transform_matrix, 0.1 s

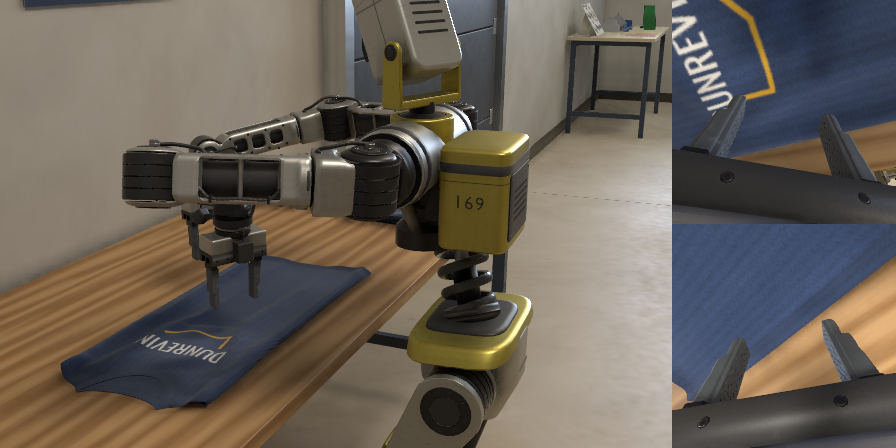R 535 -136 890, -3 1 -100, 50 87 -1, 70. L 360 80 891, 3 -1 -100, -50 -87 -1, 70. Base. Camera -386 1328 1457, 38 -88 -29, -92 -40 -1
right matrix: -0.867 0.497 -0.029 0.535 0.497 0.867 0.009 -0.136 0.030 -0.006 -1.000 0.890; gripper: 0.070
left matrix: 0.868 -0.496 0.032 0.360 -0.496 -0.868 -0.012 0.080 0.034 -0.006 -0.999 0.891; gripper: 0.070
base: 0.000 0.000 0.000

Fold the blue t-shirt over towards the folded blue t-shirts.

right matrix: -0.920 0.391 -0.037 0.536 0.391 0.920 0.006 -0.110 0.037 -0.009 -0.999 0.884
left matrix: 0.920 -0.390 0.043 0.346 -0.390 -0.921 -0.016 0.055 0.046 -0.002 -0.999 0.885
